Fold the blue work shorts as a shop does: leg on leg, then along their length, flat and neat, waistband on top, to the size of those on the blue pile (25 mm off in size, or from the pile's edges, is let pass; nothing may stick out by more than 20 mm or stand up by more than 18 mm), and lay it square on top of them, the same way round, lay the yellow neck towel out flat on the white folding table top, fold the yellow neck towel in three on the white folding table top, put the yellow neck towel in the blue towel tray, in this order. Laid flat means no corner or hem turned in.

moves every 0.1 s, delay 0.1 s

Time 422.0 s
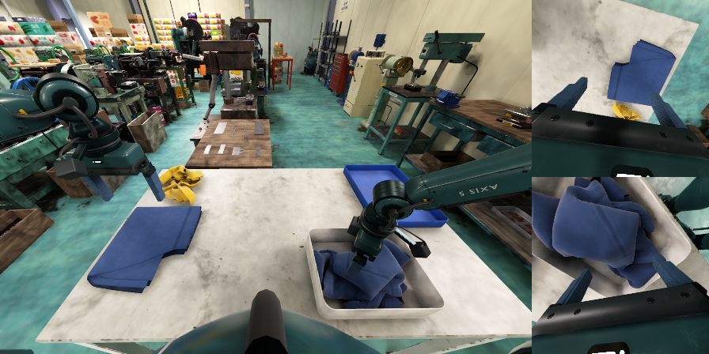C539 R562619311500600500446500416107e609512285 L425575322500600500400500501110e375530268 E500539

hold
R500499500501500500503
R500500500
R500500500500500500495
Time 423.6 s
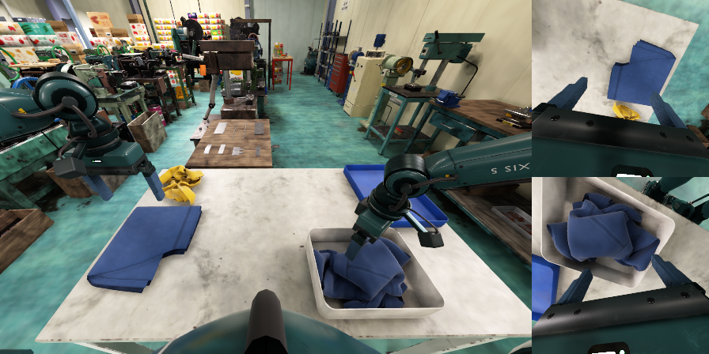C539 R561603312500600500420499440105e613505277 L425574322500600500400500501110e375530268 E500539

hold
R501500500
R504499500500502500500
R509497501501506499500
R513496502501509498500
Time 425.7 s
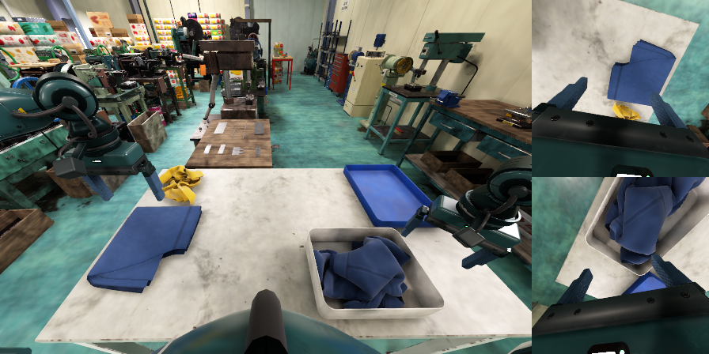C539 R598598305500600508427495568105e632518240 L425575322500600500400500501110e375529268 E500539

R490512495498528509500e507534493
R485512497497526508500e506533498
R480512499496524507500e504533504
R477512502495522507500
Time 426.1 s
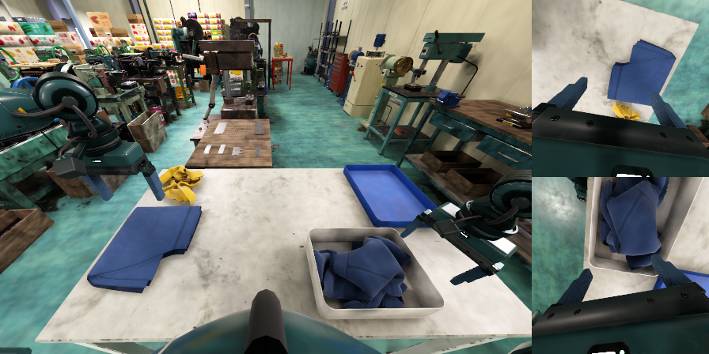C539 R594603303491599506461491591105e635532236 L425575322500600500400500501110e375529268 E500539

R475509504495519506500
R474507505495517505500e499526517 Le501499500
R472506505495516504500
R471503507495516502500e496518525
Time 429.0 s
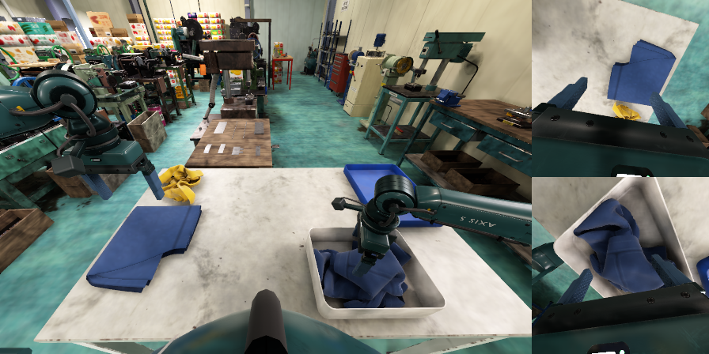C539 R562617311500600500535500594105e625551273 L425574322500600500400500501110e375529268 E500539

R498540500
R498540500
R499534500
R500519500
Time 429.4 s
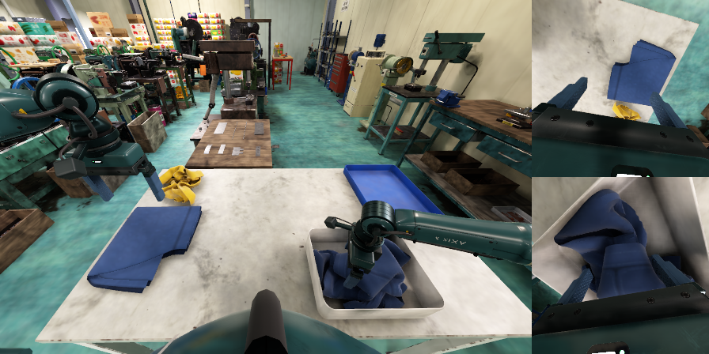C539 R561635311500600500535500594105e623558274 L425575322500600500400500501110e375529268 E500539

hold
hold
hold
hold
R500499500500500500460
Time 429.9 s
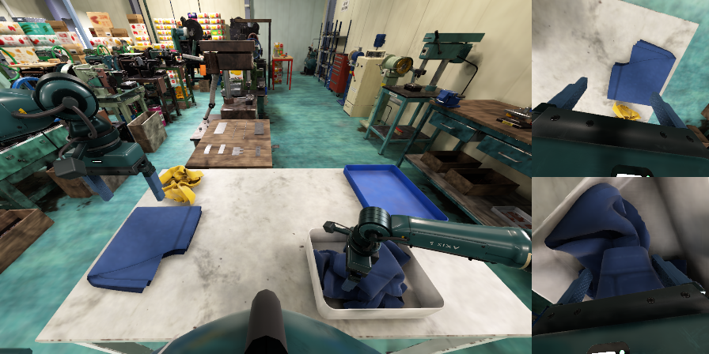C539 R561638311500600500535500594105e622560275 L425575322500600500400500501110e375529268 E500539

R500500500500500500460
R500500500500500500460
R500500500500500500460
R500500500500500500490
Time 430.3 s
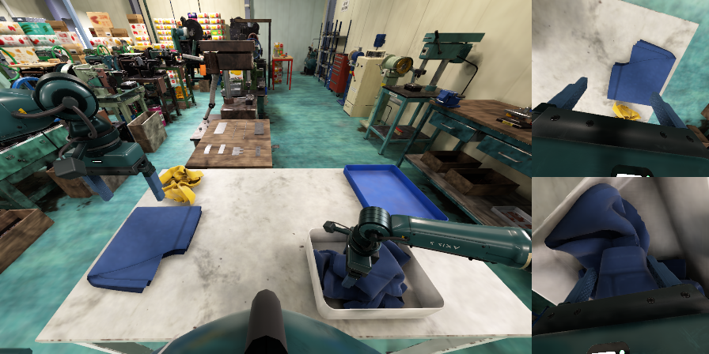C539 R561638312500600501535499594083e622559275 L425575322500600500400500501110e375529268 E500539

R500500500500500500490
R500500500500500500490
R500500500500500500490
R500500500500500500490
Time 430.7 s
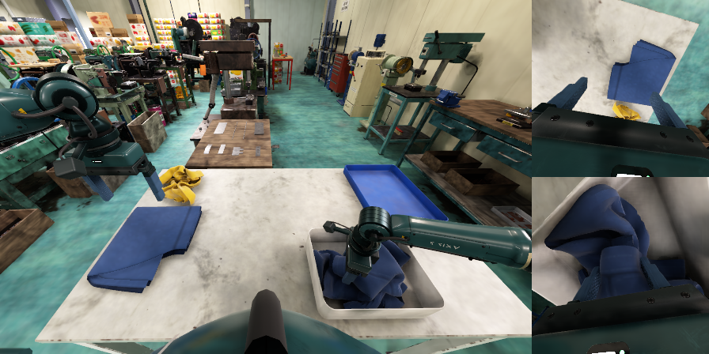C539 R561638312500600501535499594063e622559275 L425575322500600500400500501110e375529268 E500539

R500500500500500500490
R500500500500500500490
R500500500500500500490
R500500500500500500490
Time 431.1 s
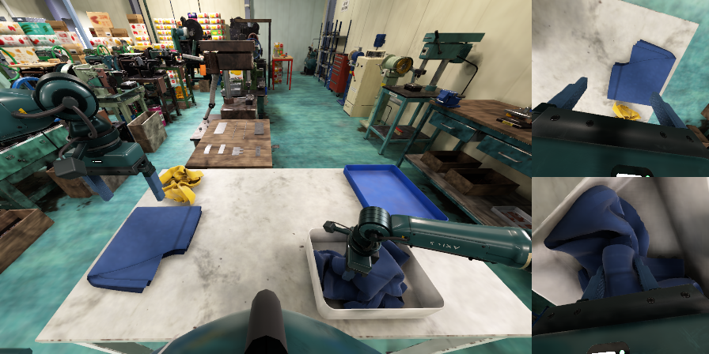C539 R561638312500600501535499594044e622559275 L425575322500600500400500501110e375529268 E500539

R500500500500500500490
R500500500500500500490
R500500500500500500490
R500500500500500500490
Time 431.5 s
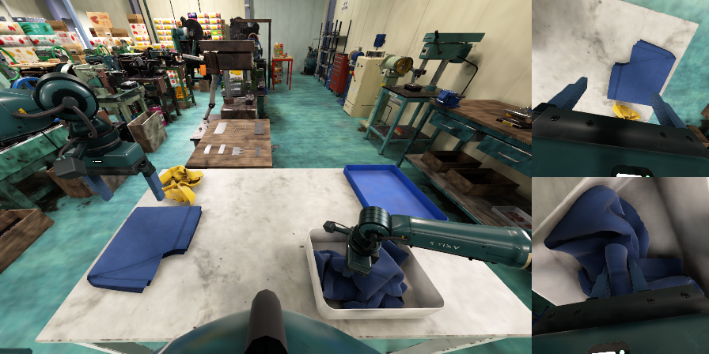C539 R561638312500600501535499594025e622559275 L425575322500600500400500501110e375529268 E500539

R500500500500500500490
R500500500500500500492
R500500500500500500493
R500500499500500500495
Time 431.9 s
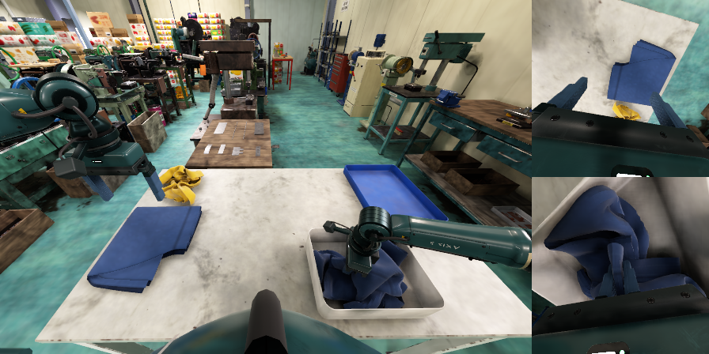C539 R561638312500600501535499594009e622559275 L425575322500600500400500501110e375529268 E500539

hold
hold
hold
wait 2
R500487501501500502500
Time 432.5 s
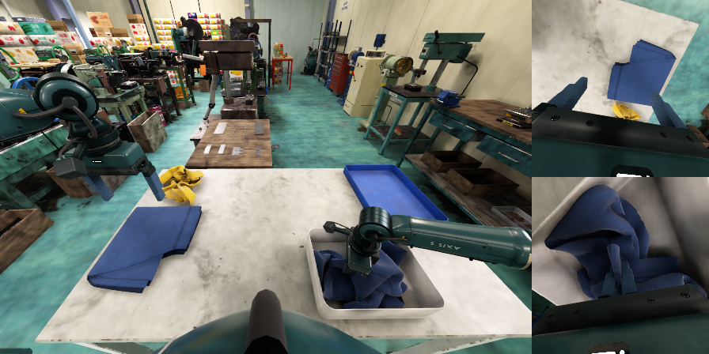C539 R561638311500600501535499594006e622559274 L425575322500600500400500501110e375529268 E500539

R500473502502500505500
R501463502502500507500
R501462500502500507500
R501459500502500506500
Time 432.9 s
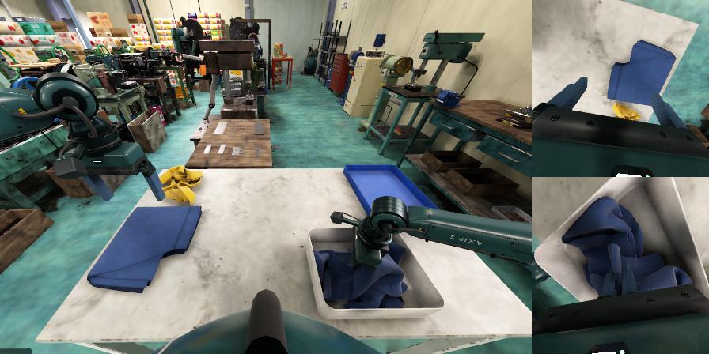C539 R561626312493600503535499594006e626556271 L425575322500600500400500501110e375529268 E500539

R501456500503500506500
R501455500502500506500
R502454500502500507500
R502454502502500507500
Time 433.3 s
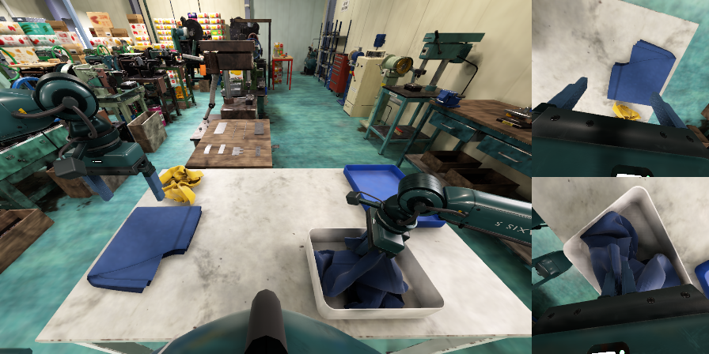C539 R562608312484599507535499594006e630549264 L425575322500600500400500501110e375529268 E500539

R502454502502500506500
R501455501502500506500
R501455501502500506500
R500457501502500507500
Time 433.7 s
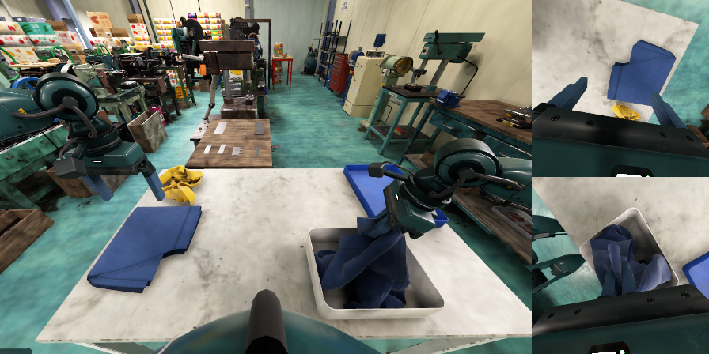C539 R563589312475596510535499594006e632544258 L425575322500600500400500501110e375529268 E500539

R499457502502500507500
R498458503503500508500
R497458504503499509500e501491495 Le500501500
R497458504503499510500
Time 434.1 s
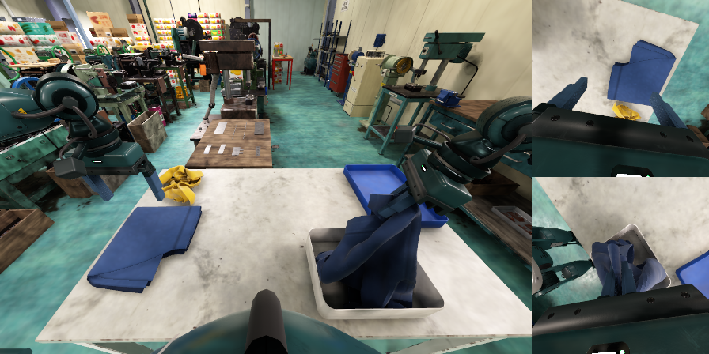C539 R562572313465593514535499594006e633541255 L425575322500600500400500501110e375529268 E500539

R497456503503498510500
R498457503503498510500
R498456503503499510500
R497456503504499510500
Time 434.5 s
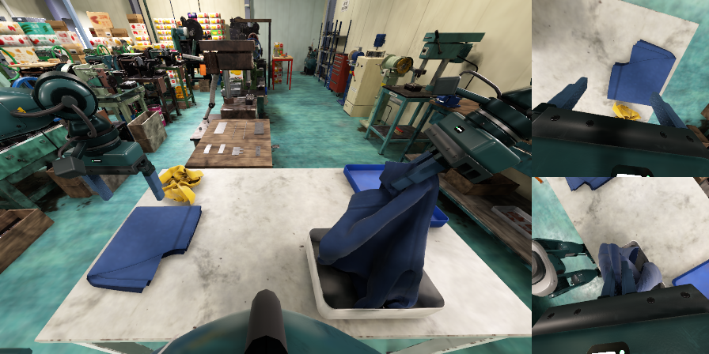C539 R561553315451586517533500594006e633538254 L425574322500600500400500501110e375529268 E500539

R496455503504499511500
R497456503503498511500
R497457504503498510500
R496458505503499510500
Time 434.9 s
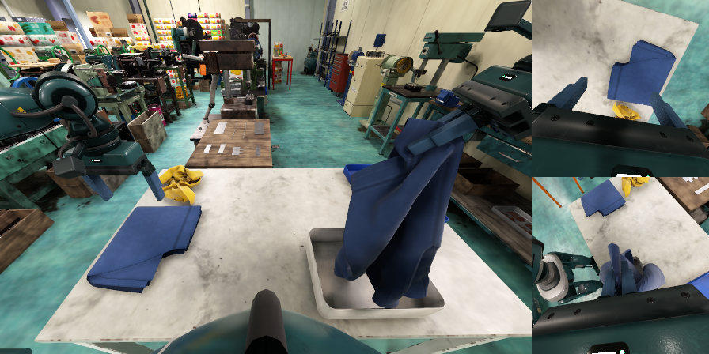C539 R560535316438576520531501595006e633536256 L425574322500600500400500501110e375529268 E500539

R496458505503499510500e497491508
R497459503503499510500
R497460503504499510500
R497462504504498511500
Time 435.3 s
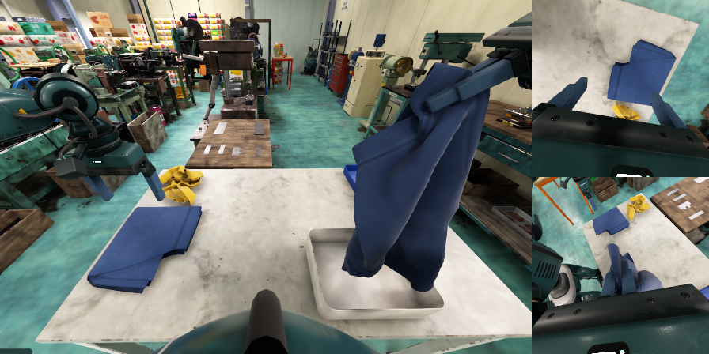C539 R559518318428566522530501596006e631533260 L425575322500600500400500501110e375529268 E500539

R497461505503498511500
R497462505503499510500
R497463505503499510500
R498466505504499510500
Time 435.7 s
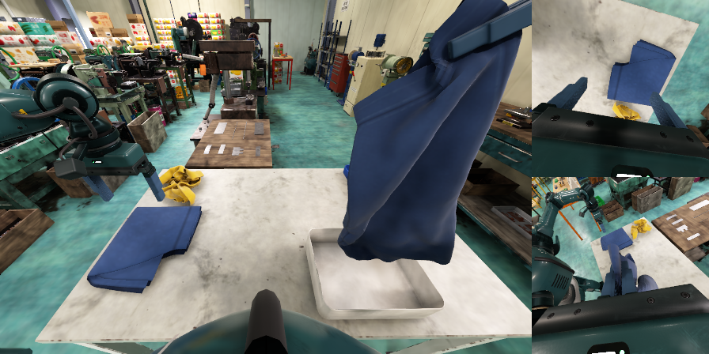C539 R557503320418553523527500596006e629530265 L425575322500600500400500501110e375529268 E500539

R497466506504498511500
R492467507503496511500
R485467509502493512500e489491517
R476468510502492512500
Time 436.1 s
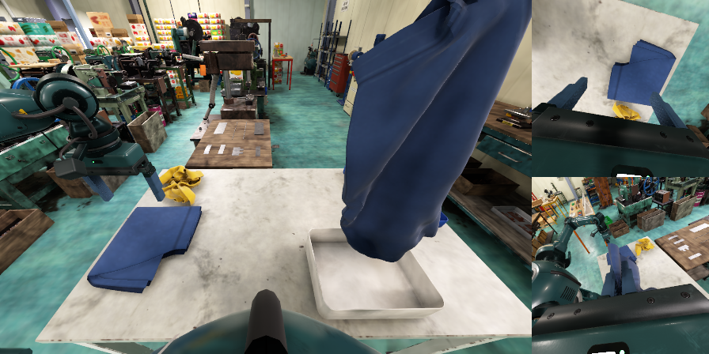C539 R556490322411540522524500597006e626528270 L425575322500600500400500501110e375529268 E500539

R470469509502492512500
R465474507502492512500
R464482505502493512500
R461493502502494509500
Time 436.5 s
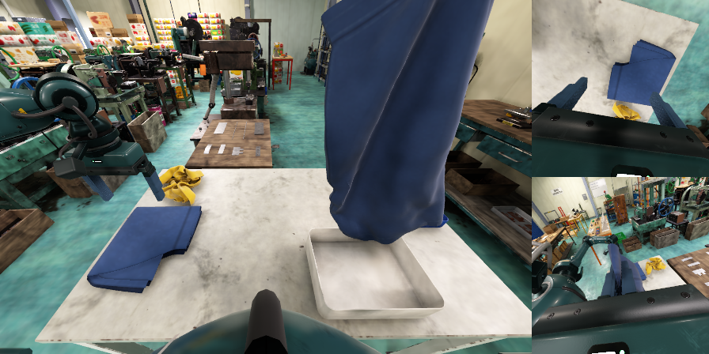C539 R544478325404524512513500599006e620524279 L425575322500600500400500501110e375529268 E500539

R460502500501495506500
R457508499500496505500
R456512499500496504500
R459513499500496504500
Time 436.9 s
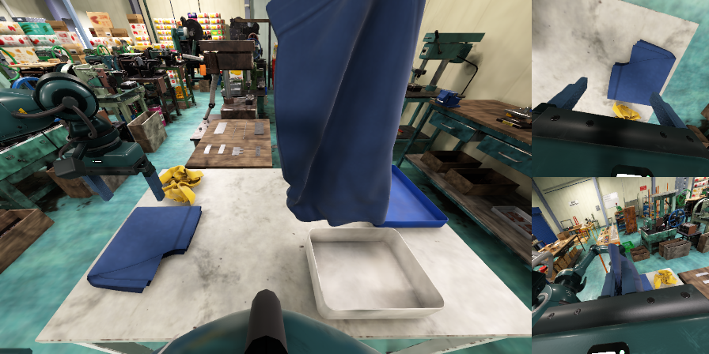C539 R525478326401513504504500600006e614526286 L425575322500600500400500501110e375529268 E500539

R466511499500496504500
R481506499
R493502499
hold
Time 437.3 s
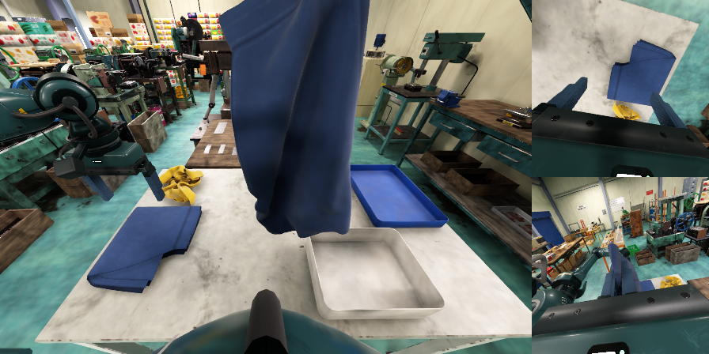C539 R513482326400509500500500600006e610529291 L425575322500600500400500501110e375529268 E500539

hold
hold
E495494
E482474
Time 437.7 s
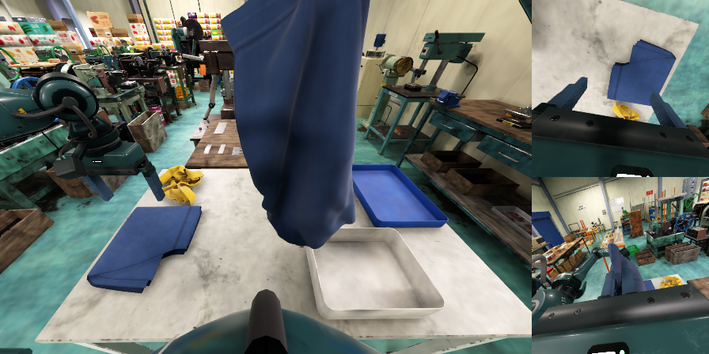C539 R513482326400509500500500600006e610529292 L425575322500600500400500500110e375529268 E500539

E467450
E459438
E466448
hold
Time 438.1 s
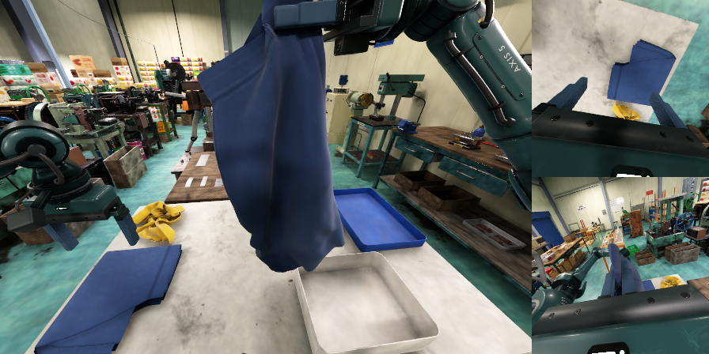C530 R503485325401509490490500599006e603533301 L416578312500600500400500490110e371532253 E494530

hold
hold
hold
hold
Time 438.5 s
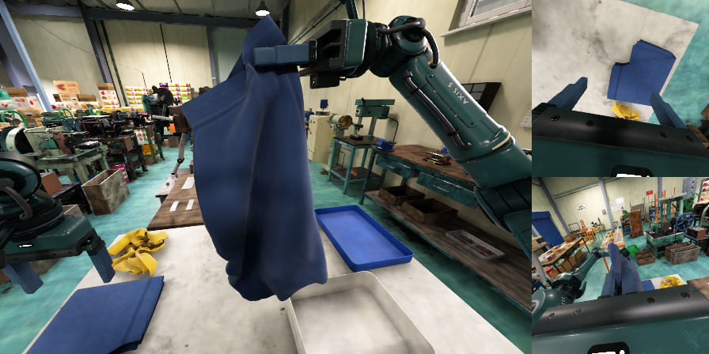C524 R496488325402509483483500599006e597535308 L410580305500600500401500483110e370535244 E490524

hold
hold
hold
hold
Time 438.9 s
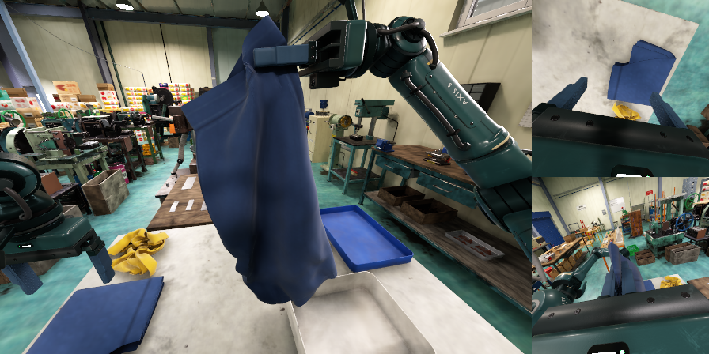C524 R496488325402509483483500598006e597535308 L410580305500600500401500483110e370535243 E490524

hold
L505492499497495496500
L509483498494490491496
L511478498492488489500
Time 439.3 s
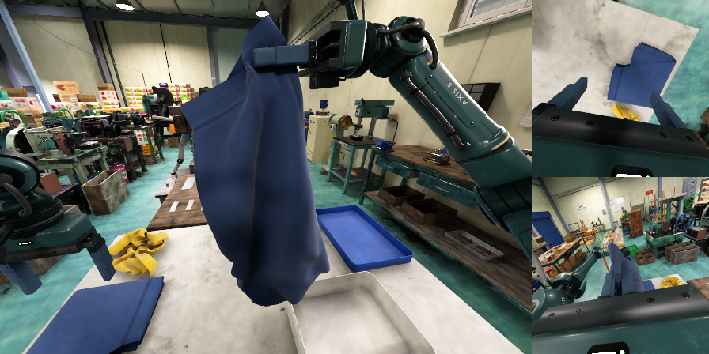C524 R496488325402509483483500598006e597535308 L411578305504600497402503479109e370535244 E490524

L511478497492488489500
L511478498492488489497
L511479499492488489495
L511479500493488489500
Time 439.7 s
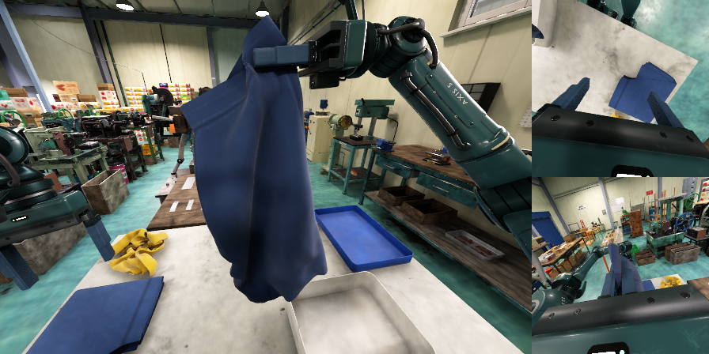C524 R496488325402509483483500598006e597535308 L416569304521597488409515461101e371533246 E490524

L510479500493488489500
L510479499492488489500
L511478499492488489496e502494501
Re502498498 L511478499493488490500
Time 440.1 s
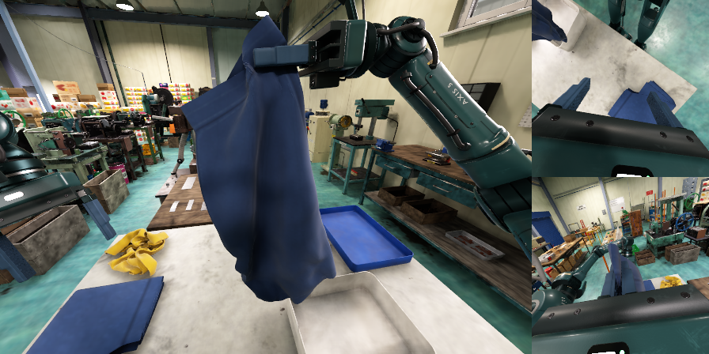C524 R496488325402509483483500598006e597535308 L421560304539591483421523444097e372532247 E490524

L510477499493488489500
L510477499492488489500
L509478500492488489495
L510478500492488489500
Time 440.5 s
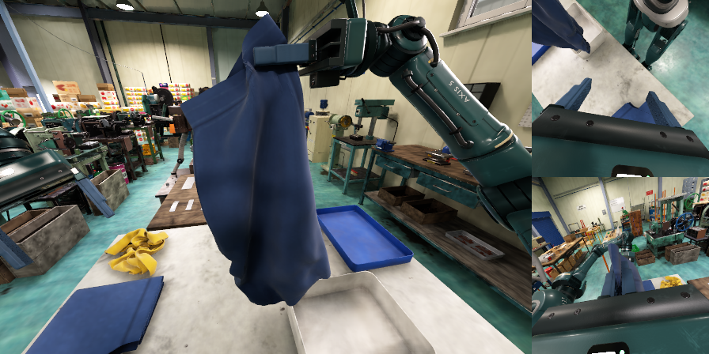C524 R496487325402509483483500598006e598534308 L425550304555581482436527428093e372530247 E490524

L510477500493488489500
L511476500493488489500
L510476500492487489496
L510477500492488489500
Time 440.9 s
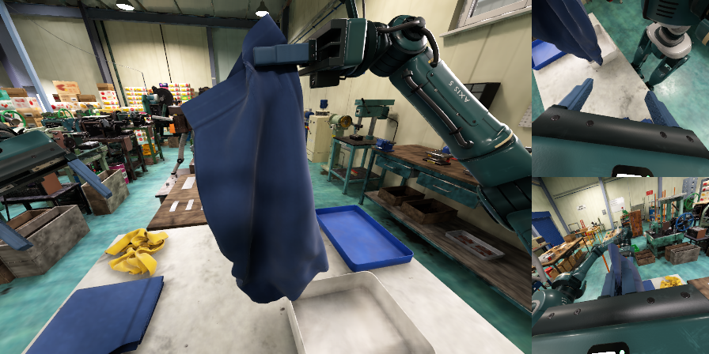C524 R496487325402509483483500598006e598534308 L430540304570570485454528416088e372530246 E490524

L510477500493488489500
L509477500493488489500
L509476500492488489496e497498490
L509477501492488489500
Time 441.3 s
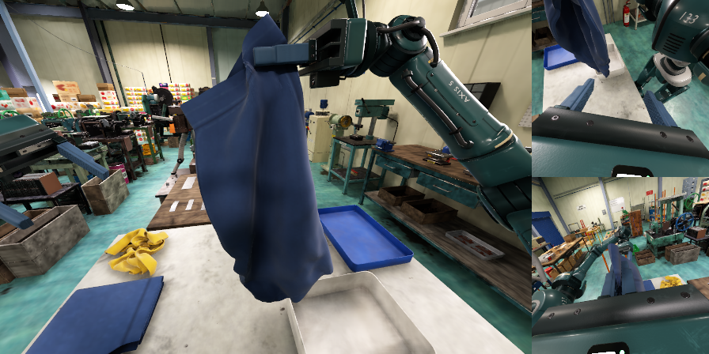C524 R496487325402509483483500598006e598534308 L434530304582556492474524406084e371530244 E490524

L509477502493488489497
L508477501493488489500
L508476501493488489500
L508476501492488489500
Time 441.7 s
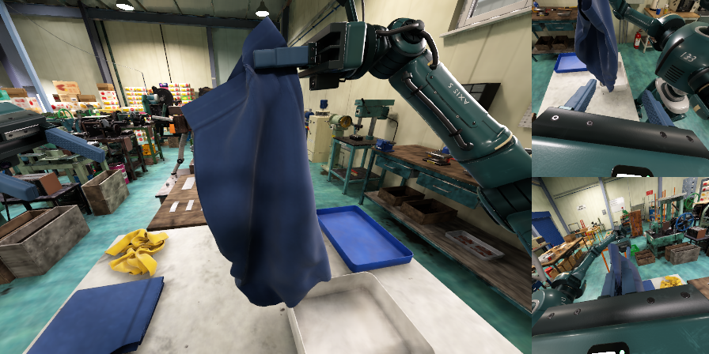C524 R496488325402509483483500598006e598535307 L437521305591542501494515401081e370531240 E490524

L509476502492488489496
L509476503493487489500
L508479502494488490500
L504486501496493493500
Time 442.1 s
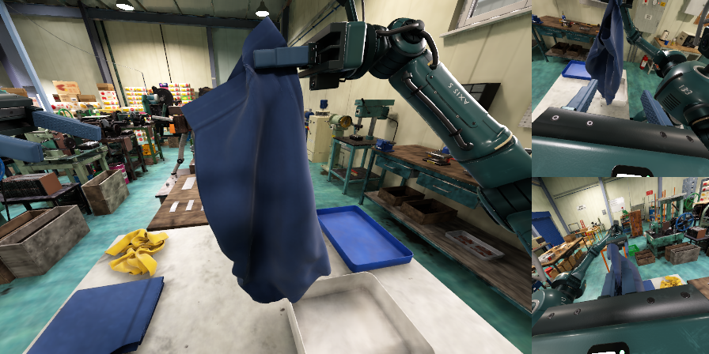C524 R496488325402509483483500598006e598535307 L441511306595529514514504401077e369531236 E490524

hold
hold
L500501500500500500500
hold
